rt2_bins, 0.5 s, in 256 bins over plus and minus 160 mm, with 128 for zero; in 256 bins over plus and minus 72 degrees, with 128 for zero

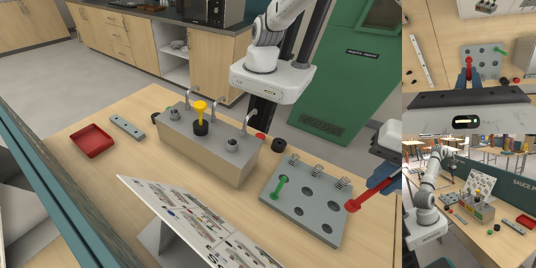R 561 468 247, 0 -1 -100, 0 -100 1, 11. Base. Camera 903 322 556, -55 -46 -70, -63 78 -2

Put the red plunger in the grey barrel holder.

0 127 132 55 128 128 128 255 128 128 128
